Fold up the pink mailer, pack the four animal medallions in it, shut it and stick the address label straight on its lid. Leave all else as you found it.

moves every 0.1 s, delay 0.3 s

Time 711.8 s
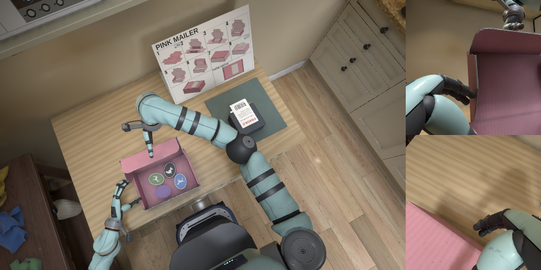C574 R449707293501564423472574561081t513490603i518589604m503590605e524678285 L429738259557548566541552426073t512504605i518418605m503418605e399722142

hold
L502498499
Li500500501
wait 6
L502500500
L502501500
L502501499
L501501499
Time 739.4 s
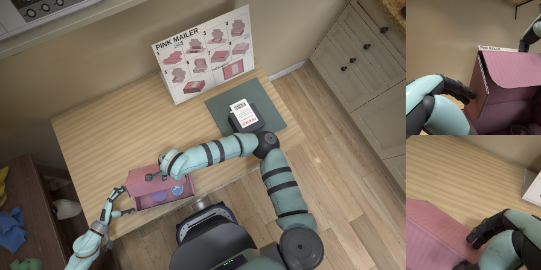C574 R459719273481586453476543587034t513516604i518563606m503563606e545689291 L425737251573555541525534410072t513503605i518419606m504418605e385699144

R504505494504501501500
R504505495504500501500m499494498
R503505495504500501500
R504505495504500501500t500512498 Li500500501
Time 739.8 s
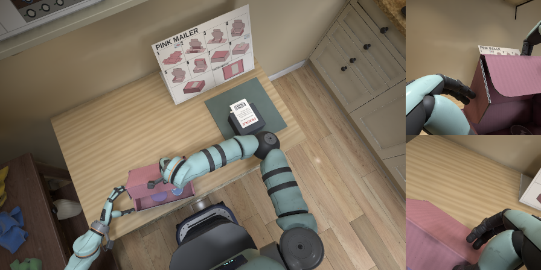C574 R460720270479589459475536590034t513516604i518563606m504563605e545690291 L426737251573555541525534409072t513503605i518418605m504418605e385699145

R504504495504500501500
R503504495504500501500
R503505495504501501500m500494499
R503504496503501501500
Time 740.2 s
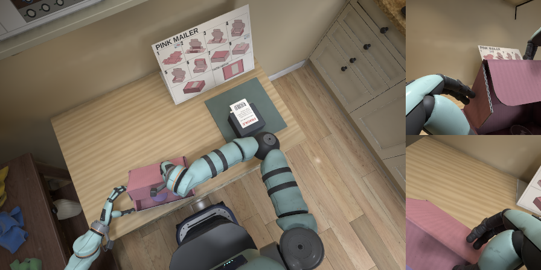C574 R461722268477591466474528592034t513516604i518563606m503563605e545691291 L426737251573555541525534409073t513503605i518417605m504418605e385699145

R503503497503500501500e498506498
R502503497502500500500
hold
R502501500500500500500m500493500
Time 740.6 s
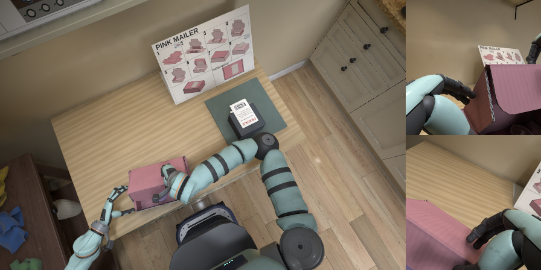C574 R461723267475593472474522594034t513516604i518563606m503563605e544691290 L426737251573555541525534409073t513503605i518418606m504418605e385699145

Rt499511498
hold
R501502499
R501503498501500500500
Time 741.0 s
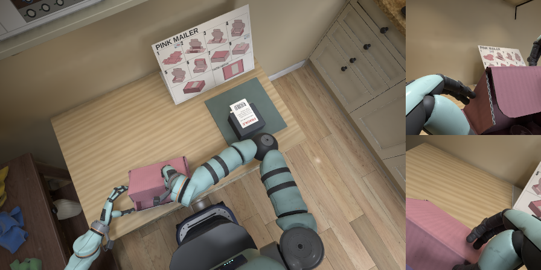C574 R461724266475593474474520594034t513516604i518563606m503563605e544692290 L426737251572555541525534409073t513503605i518418606m504418605e385699145

R502504497503500501500
R502504496503501501500
R502505496504500501500
R502505496504500501500m500494499
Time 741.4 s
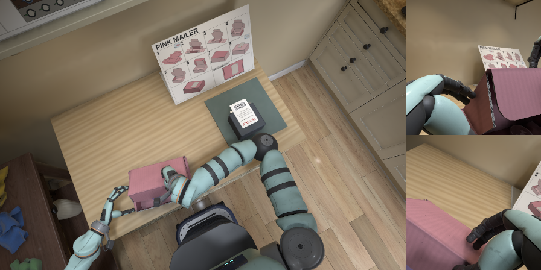C574 R462724266475594476474518595034t513516604i518563606m503562606e544692290 L426737251572555541525534409073t513503605i518418606m504418605e385699145

R502505496504500501500
R502505496504500501500
R502505496504500501500
R502506496504500501500m501495498
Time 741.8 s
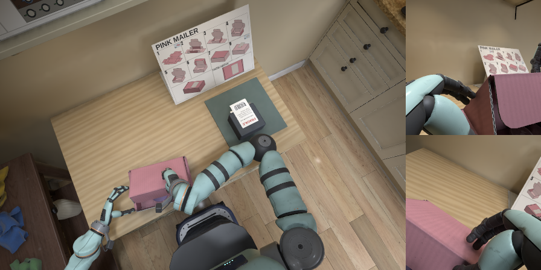C574 R462726264473595482474511596034t513516604i518563606m503563606e543693290 L426737251572555541525534409073t513503605i518418606m504418605e385699145

R502506496504500502500
R502506496504500502500t500511498
R502505496504500501500
R502505496504500501500
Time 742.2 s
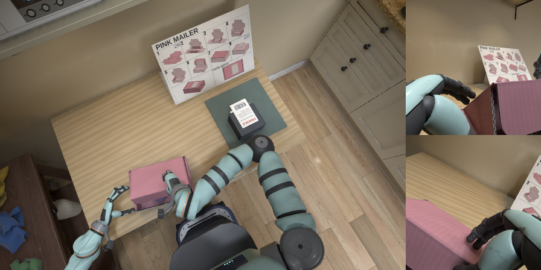C574 R462728262471595489473503596034t513516604i518563606m503563605e541694289 L426737251572555541525534409073t513503605i518418606m504418605e385699145

R502505497505500501500t499510498
R503506497505500501500
R503506497505501501500
R502505498504501501500t499509499m499494500
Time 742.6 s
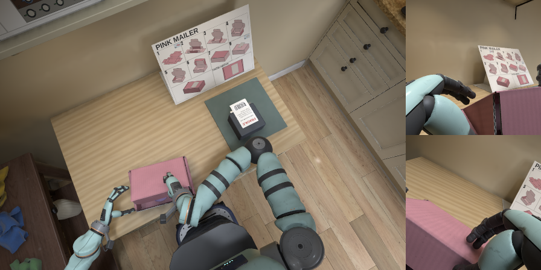C574 R463730261469595495473496596034t513517604i518563606m504563605e540696288 L426737251572555541525534409073t513503605i518418606m504418605e385699145

R502504498503500501500
Rt500508499
hold
R501501501500500500500
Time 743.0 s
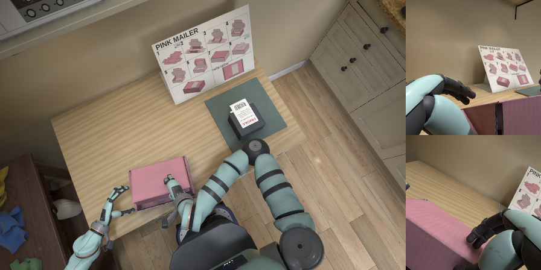C574 R463732260468595503474489596034t512517604i518563606m504563605e539697287 L426737251572555541525534409073t513503605i518418606m504418605e385699145

hold
hold
Rm499495499
R501501500501500500500e501506497
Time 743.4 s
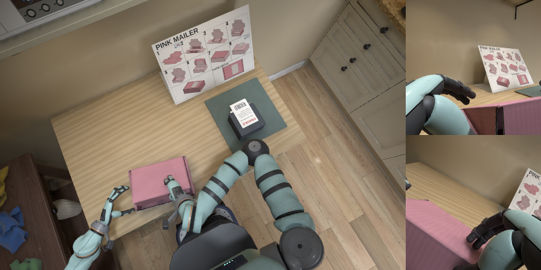C574 R463732260467594504473487596034t512516605i518563606m504562606e538698287 L426737251572555541525534409073t513503605i518418606m504418605e385699145

R502502499502500501500e501512495
R502504498503501501500e500514494
R501506498504501501500t501508499e499515494
R501506498505500501500e500514493
R502506497505500501500e500514493
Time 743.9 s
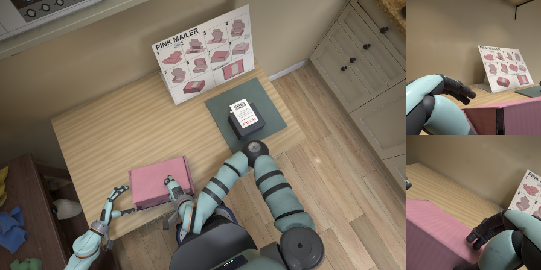C574 R463733259467594505473485595034t512516605i518563606m503562606e539700286 L426737251573555541525534409073t513503605i518418606m504418605e385699145

R502505497504500502500m500496498e500514493
R502506497504500502500t501508498m501495498e501513494
R502507498505500501500m501495498e500512494
R502506498505500501500e500511494
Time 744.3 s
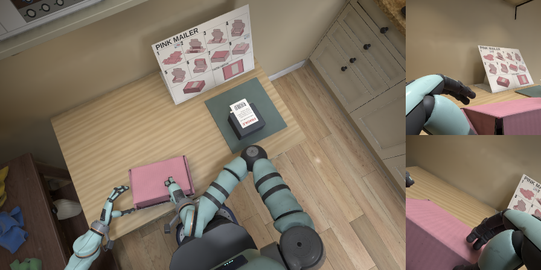C574 R463735258465593512474478594034t512516605i518563606m503563606e538706283 L426737251572555541525534409073t513503605i518418606m504418605e385699145

R502506498505500502500t501507499e501511493
R502505498505500502500e502510493
R502505498504500501500e501509493
R501504499503501501500t500506499m500495500e501509494
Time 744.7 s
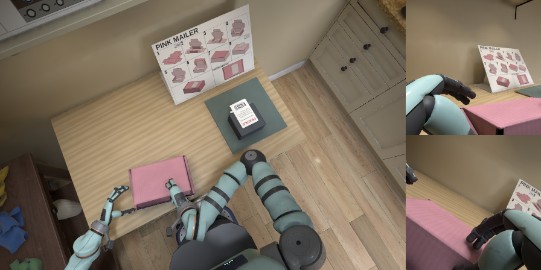C574 R464738258463591518474471592034t513517604i518563606m504563605e539712280 L426737251572555541525534409073t513503605i518418606m504418605e385699145

R501502500e501506496
R501501500501500500500
hold
Rt500505500
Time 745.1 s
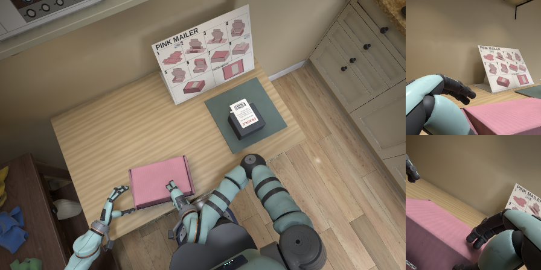C574 R464740257461589524475465590033t513517604i518563606m504563605e540716277 L426737251572555541525534409073t513503605i518418606m504418605e385699145

Rm500497500
R501499500498500500500t500504500
R501499501495500499500m500497499e504503499
R501499501491500498500e506507497
R501499501489500497500t499504499m499498499e507509496
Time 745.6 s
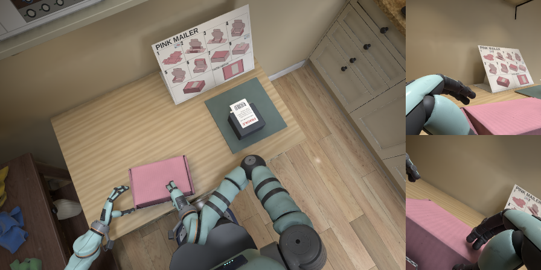C574 R464740257461589525475464590033t513517605i518563606m504562605e540717277 L426737251572555541525534409073t513503605i518418606m504418605e385699145

R501499501487500497500t499503499e508511494
R501499501486500497500t499502499e508512492
R501500501486500496500e507513491
R501501501486500496500t500500499m500499500e504509494
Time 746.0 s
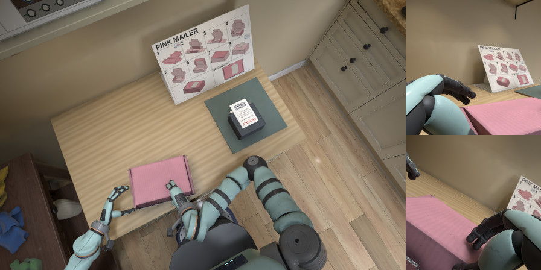C574 R464740257464592514474475593032t513518605i518563606m504562605e542719276 L426737251573555541525534409073t513503605i518418606m504418605e385699145

R501501501486500497500t500497501
R501501501487500497500
R501502501490500497500t500497501m500500501
R501503499492501498500m500501501
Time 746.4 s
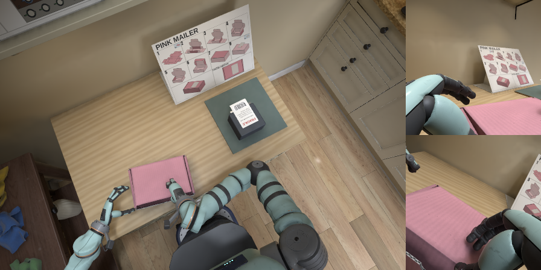C574 R464741257469595494473497596030t512520604i518563606m503561605e545724273 L426737251572555541525534409073t513503605i518418606m504418605e385699145

R502503499
R501503499499500500500m501501500
R501504499
R501504499
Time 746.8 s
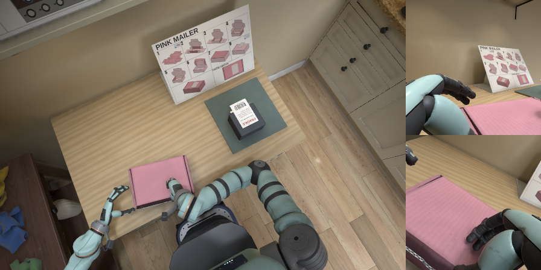C574 R464742257473594479474514596033t512516605i518563606m503561605e546724273 L426737251572555541525534409073t513503605i518418606m504418605e385699145

R501503499m500502501
R502503499
hold
R501498499m499503501
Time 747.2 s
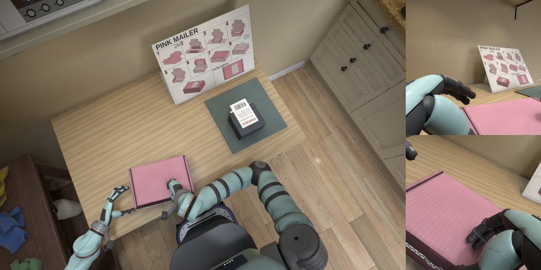C574 R464744257473594478474515595033t512516605i518563606m504561605e546725273 L426737251572555541525534409073t513503605i518418606m504418605e385699145

hold
R501499500m499503501
Rm499503501
hold
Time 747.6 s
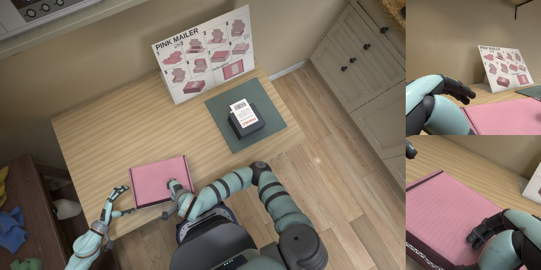C574 R464744257473594478474515595033t512516605i518563606m504562605e546725273 L426737251573555541525534409073t513503605i518418606m504418605e385699145

hold
R501499500
R501497500m500504502
R501496500
R501495500m500503501
R501493499
R502491499m500498499
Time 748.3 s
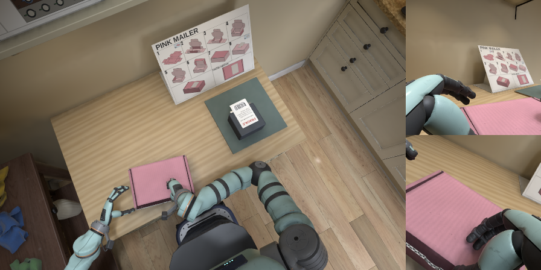C574 R464744257473594478474515595034t512516605i518563606m503563606e546725273 L426737251572555541525534409073t513503605i518418606m504418605e385699145

R502489500
R502489500
R502489499m500499499
R502490500
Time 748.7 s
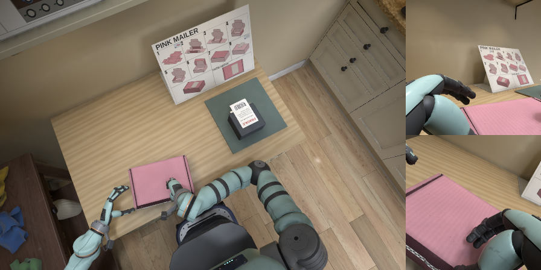C574 R464741257473594478474515595035t512516605i518563606m503565606e545724273 L426737251573555541525534409073t513503605i518418606m504418605e385699145

R501493500
hold
hold
hold
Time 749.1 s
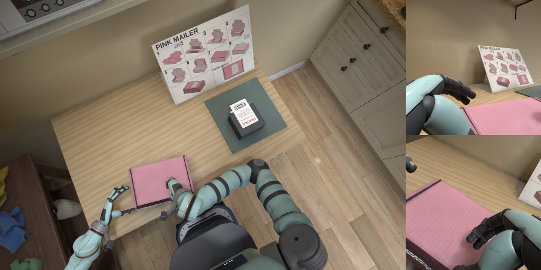C574 R464737257473594478474515595034t512516605i518563606m503563605e544722274 L426737251573555541525534409073t513503605i518418606m504418605e385699145

R508495506498499498500t501494500i500505500m500505500 L495495497t500495500i500504500m500506500
R514491512497497496500t501489500i500511500m500511500 L490492495t500489500i500510500m500512500
R516488515496496494500t500489500i500511500m500511500 L490492495501501502500t500489499i500510499m500512500
R516486517496496493500 L492493496502503503500t500490499i500510499m500512500
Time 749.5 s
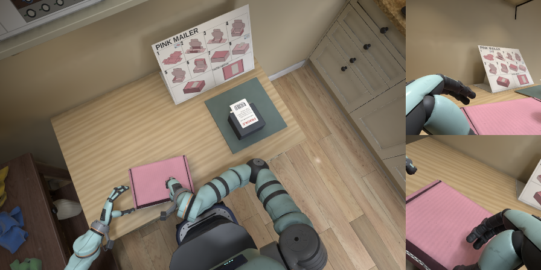C574 R464737257474594477474516595035t512516605i518563606m503563605e544722274 L425737251573555541525534409072t513503605i518418606m504418605e385699145

R519486520495496493500 L494495498503504505500t500489500i500510500m500512500
R522487522495496492500e517483513 L496496499504505507500t500488500i500513500m500512500
R524488524495496493500e519487510 L497497500505506508500t500490500i500512500m500511500
R524489525495496494500e521489508 L497497501505507508500t500491500m500505500
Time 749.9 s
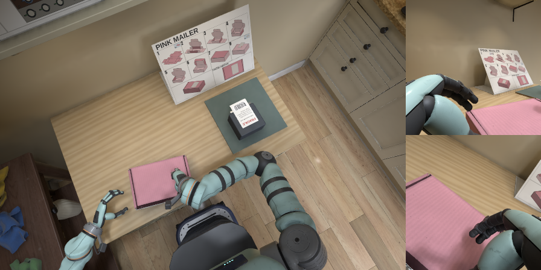C574 R471732264483594470470524593057t512505605i518574606m503574605e549716280 L421734249572557540522537409046t513490604i518430605m504432605e384696142

R526492527495496495500e524491506 L497497502505507508500t500498500i500505500m500504500
R529494529496497495500e525493504 L497496502505507508500t500498500i500503500
R529495530495497494500e523494503 L497497502506507509500t500498500
R528494531495496494500e519492502 L497497501506507509500t501485496i499510497m500505498
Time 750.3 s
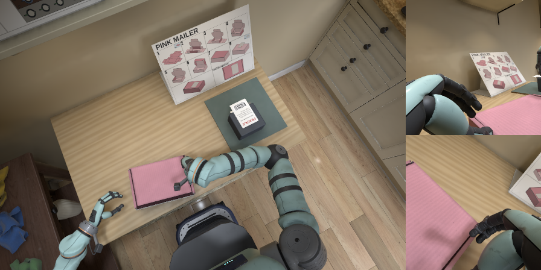C574 R482727275495592462468534588058t512504605i518575606m503575605e557710285 L418733250569562538508545411023t513479604i518443605m504444605e384696144

R528495531495496494500e518492502 L497497501506507509500t500499500i500501500m500501500
R529496531495496494500e517492502 L497497502506507509500t501489497i500507498m500504499
R529496532495496494500e517486503 L497497502506508510500t499505502i501495502m500498501
R529496533495496494500e516482504 L497496501506508510500i500496501
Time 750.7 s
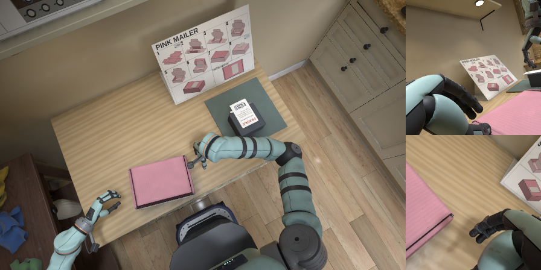C574 R494725288504589455466544583058t512504605i518575606m503575605e568707286 L416733251564568537493553415010t513472603i517450604m504447604e383696146

R529496532495496494500 L497496500505507509500
R529497532495497495500 L497496501505507509500
R527499531495498496500 L497497501506507509500
R525501531495498495500e502489503 L497497501506507509500
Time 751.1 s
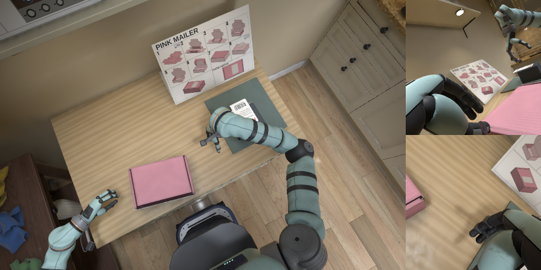C574 R507724302515584448465554577058t512504605i518575606m503575605e576701287 L414732251558573536475558422014t513474604i518447605m504447605e383696148

R524501532496498495500 L497497501505507508500
R523501531496498496500 L497496501505506508500
R521503529496498496500e492489505 L497496501505506508500
R519503527497498496500 L497497500504506507500
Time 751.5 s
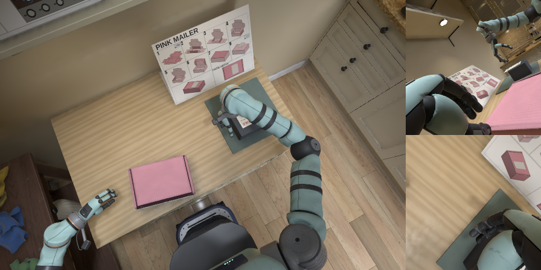C574 R519724316523578442467563571058t512504605i518575606m503575605e579696288 L412731252552577536459560431017t513475605i518446605m504446605e382695151

R517503524498498497500 L497497500504505506500
R515503521497498497500 L497497500504505506500
R514502519498498497500e484491505 L498497499503504506500
R511501516498498497500 L499497499502503504500
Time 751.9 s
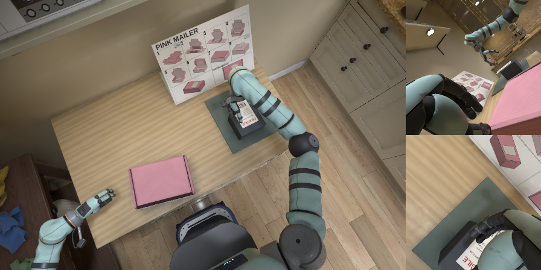C574 R528725329529572437468569565058t512504605i518575606m503575605e576691290 L411731253547580537447559440017t513475605i518446605m504446605e382694153

R507499509 L500498499502502503500
L500499499501501501500
hold
hold
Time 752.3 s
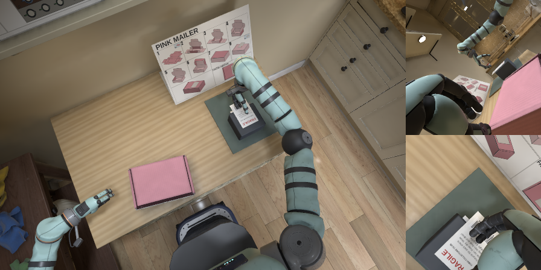C574 R534726337533568434469573561058t512504605i518575606m503575605e569688292 L409730253543582538439558445017t513475605i518446605m504446605e381693154

hold
R501499499
hold
R501498499e499501501 L501498499e499503501
Re500502502 Le499504501
Re501504503 L501497499e498504501
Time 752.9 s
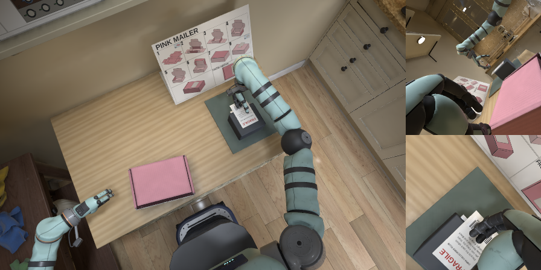C574 R534726337533568435470573561058t512504605i518575606m503575605e569688292 L409730253543582539439558446017t513475605i518446605m504446605e381694155

R501497499e502504504 Le497505500
R501497499e502506505 Le497506500
Re502506505 Le496506500
Re503506505 Le496507500
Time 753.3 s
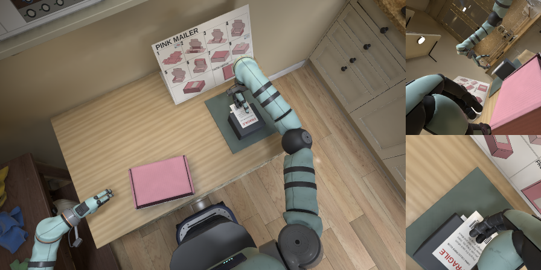C574 R534726337533568435469573561058t512504605i518575606m503575605e570689293 L409730253543582539439558446017t513475605i518446605m504446605e381694154

Re503506506 Le496508500
Re503506506 Le496508501
Re503506506 Le497508501
Re503505506 Le497508501
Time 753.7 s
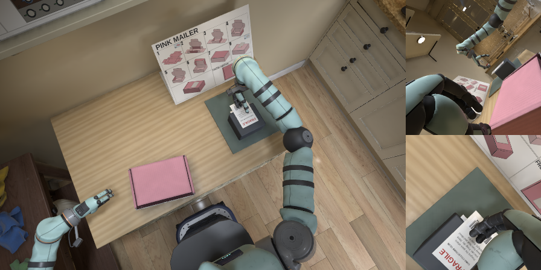C574 R534726337533569435469573561058t512504605i518575606m503575605e572692295 L409730253543582539439557446017t513475605i518446605m504446605e379697154

Re502505506 Le497507501
Re501506505 Le498507501
Re501505505 Le498507501
Re500505505 Le498506502
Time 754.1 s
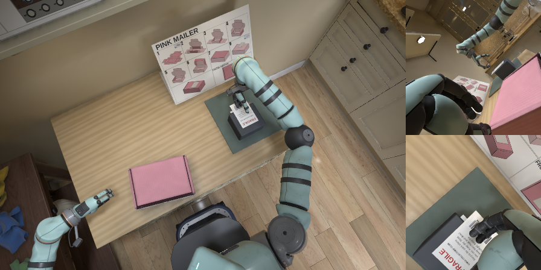C574 R534726337533569435470573561058t512504605i518575606m503575605e574694297 L409730253543582538439557446017t513475605i518446605m504446605e378700153

R501499499e500505504 L501499499e499506502
R501499499e499504503 L501499499e499504502
Re498504503 Le499504502
R501499499e498503503 L501500498e499504502
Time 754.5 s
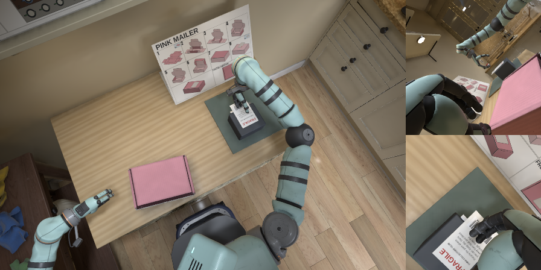C574 R534726337533569435469573561058t512504605i518575606m503575605e576697299 L409730253543582538439557446017t513475605i518446605m504446605e377702153

hold
hold
R501499499
hold
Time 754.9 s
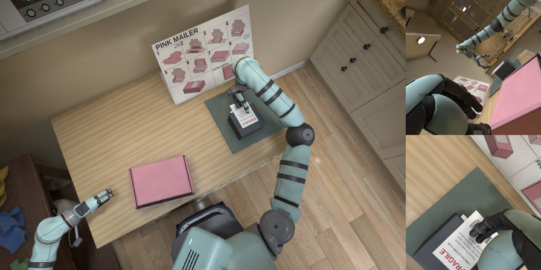C574 R534726337533568435469573561058t512504605i518575606m503575605e576698300 L409730253543582539439557446017t513475605i518446605m504446605e377702153

hold
hold
R499501504
R499503509
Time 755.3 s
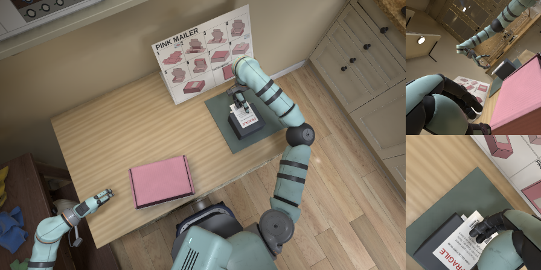C574 R534726337533568435469573561058t512504605i518575606m503575605e577698300 L409730253543582539439558446017t513475605i518446605m504446605e377702153

R498504511
R498504513501500500500e485500504
R498505515e482499504
R498506516e480501504
